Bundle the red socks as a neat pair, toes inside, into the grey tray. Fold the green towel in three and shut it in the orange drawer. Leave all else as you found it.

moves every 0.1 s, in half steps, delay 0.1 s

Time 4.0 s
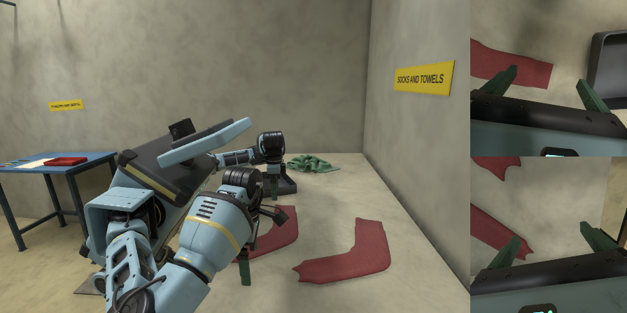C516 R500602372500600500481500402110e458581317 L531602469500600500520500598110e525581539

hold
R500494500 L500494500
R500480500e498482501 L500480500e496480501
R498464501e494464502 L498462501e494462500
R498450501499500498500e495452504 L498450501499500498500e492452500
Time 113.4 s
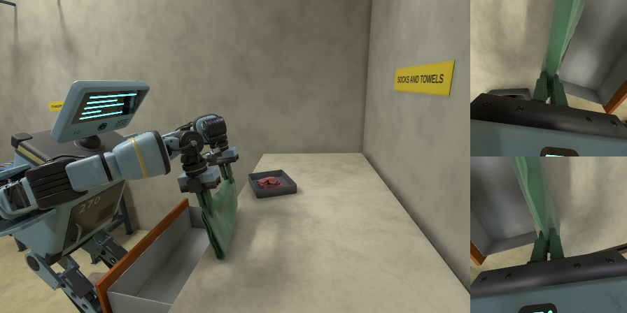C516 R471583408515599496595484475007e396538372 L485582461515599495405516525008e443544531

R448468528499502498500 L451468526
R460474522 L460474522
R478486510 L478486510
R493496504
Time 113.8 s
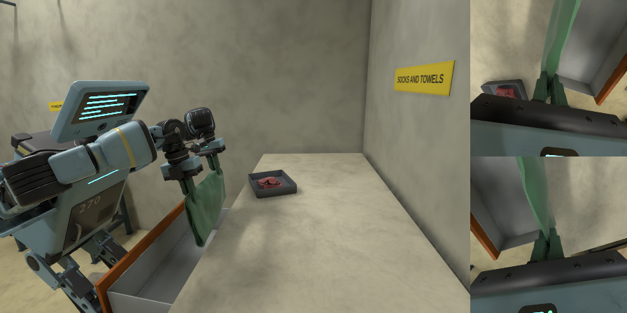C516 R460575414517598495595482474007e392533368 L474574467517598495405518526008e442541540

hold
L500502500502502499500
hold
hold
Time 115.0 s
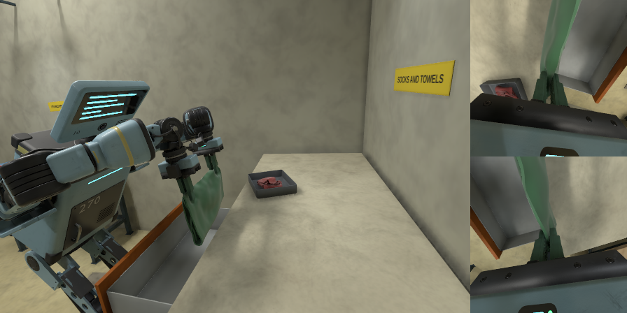C516 R459575414517598495595482474007e392533367 L473574467516599495405517527008e442541540

R480560504498500492500e488516474 L479560506498500494500
R477572507497500490500e490524474 L477572507498500492500
R481584506497500490500e495534476 L481586506497500490500
R486594502497500490500e499536482 L486594502497500490500
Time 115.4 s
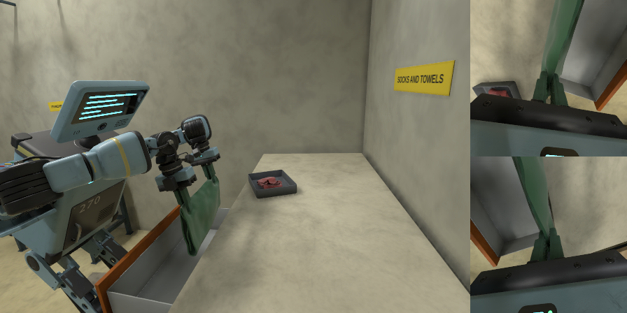C516 R455587415522597494594477474007e390537363 L469586468521598494406522526008e443546545

R494596500500502492500e502542485 L494594500498502492500
R500596500500500492500e506542492 L499594498498502492500
R506596500497500490500 L503594497495500491500
R510596499497500488500 L507598496495500491500
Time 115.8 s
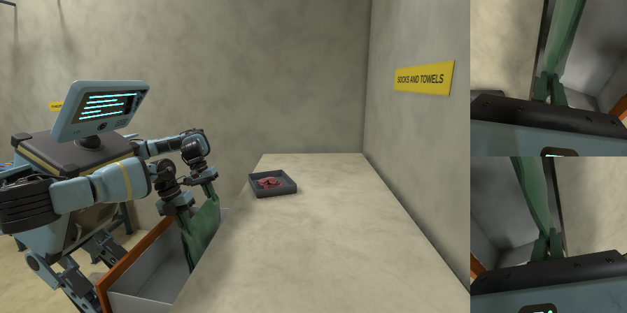C516 R453607415527596493592472474007e390545360 L468606468527596492408528526008e443556549

R512594499497500488500 L516596498497500488500
R513590496497500488500 L518592499497500488500
R510580497e508538506 L511580501498500492500
R498568501499500496500 L499568502
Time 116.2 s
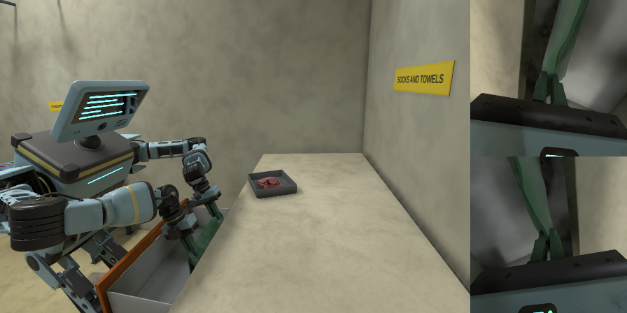C516 R456628415535593490590464475007e393556360 L470627467534593490410536525008e443567549

R477560507500500500500 L477562507501500502500
R458562512502500506500 L455564511502500506500e497526503
R444564516503500512500 L442566515503500512500
R438566518504500515500 L436566516504500515500
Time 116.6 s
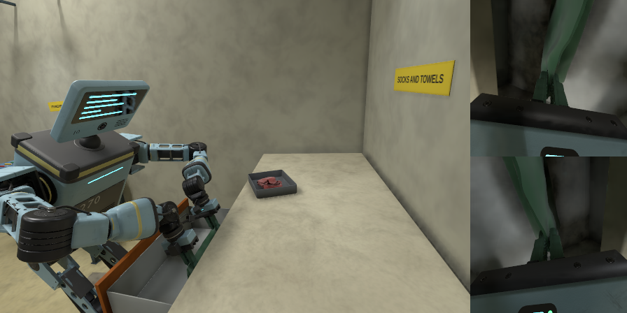C516 R451642416534594490590465475007e393564361 L466641469533594490410535525008e442574549

R435566519505500517500e498532501 L435564519505500517500
R432562517506500519500e499530502 L433562519506500519500
R432550517506500519500e496526499 L435554519506500519500
R440538515505500517514 L440542517506500519515
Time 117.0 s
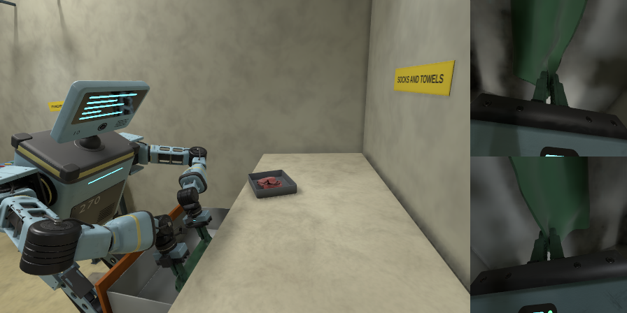C516 R438656420522597494594477474006e393571361 L452655472522597494406523526008e441581550

R461522509504500513500 L462522511504500513512
R480508504503500510513 L479508506503500510511
R488500501502500508500 L487498504502500508500
R484498502502500508500 L485496504502500508500
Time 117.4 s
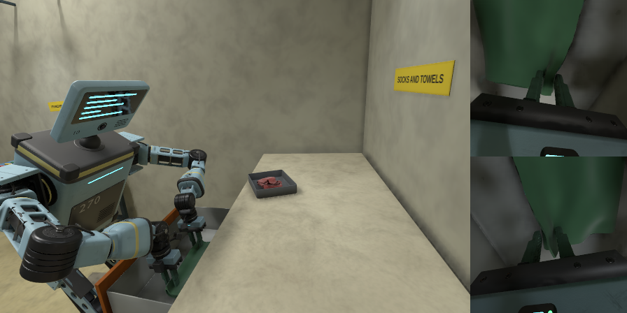C516 R429661423512599497596487473028e392574361 L443661475512599496404512527028e440584551

R476494505503500510500 L479494506503500510500
R471488506504500513500 L471490508504500513500
R471482508504500515500 L469480509504500515500
R477464507504500515500 L471468508504500515500
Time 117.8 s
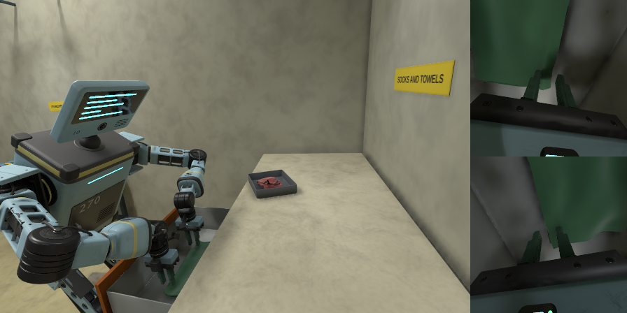C516 R424660423505600499596495473028e391574360 L438660476504600499404504527028e440584551

R511396495502500506500e499434490 L482440503
R539342485499500496500 L493412498
R511396495499500498500 L501398498e510442505
R470482511499500504500 L504398501499500498500e507440510
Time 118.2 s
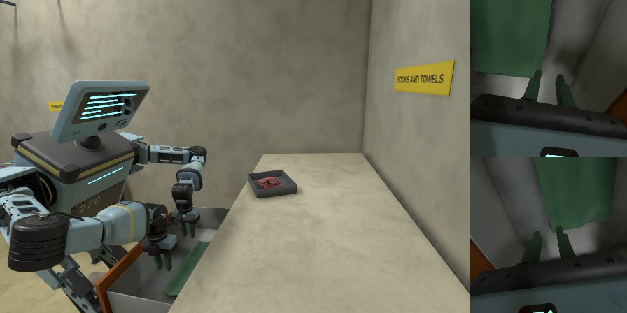C516 R425640423500600500596500473028e390562357 L434647477498600500404498527028e441578553

R470490511 L502398501e505444509
R491446505500500500500 L503398503499500498500e502446508
R499420502 L506398513
R499418502499500498500 L510402526499500498500
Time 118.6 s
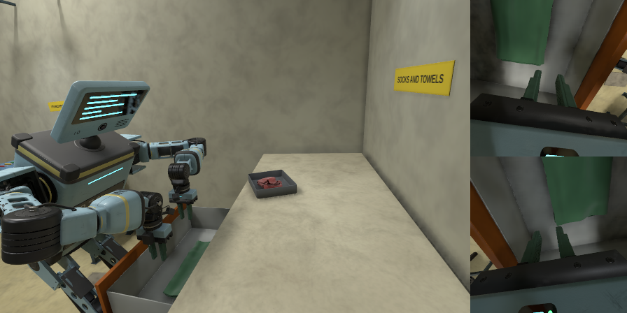C516 R421632424499600500596501473028e390558356 L435625478499600500404499527028e442566554

R497424503 L513414546
R497432503 L516430556
R495444504e491462498 L515446552
R492458502 L514460540e482476532
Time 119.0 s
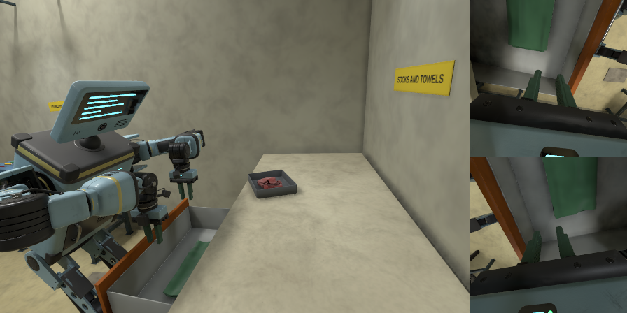C516 R420615425500600500596500473028e388550355 L437606486500600499404501527028e439557564

R492476502 L508478521e490482515
L504492507e497494503
hold
hold
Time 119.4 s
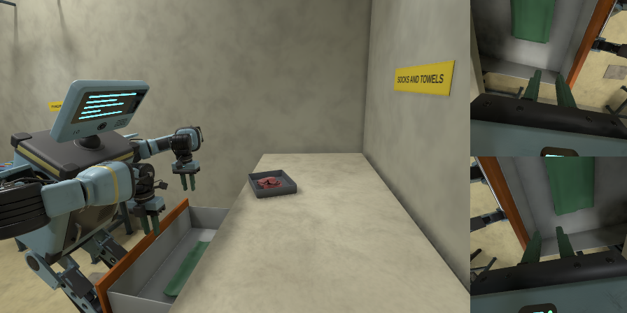C516 R419609425500600500596500473028e387545356 L439600492500600499404500527028e436554569

R482500516499500498506 L503492512
R459500537498500494500 L505482524
R439502555498500492500 L509472537
R427504565498500492500 L510468543
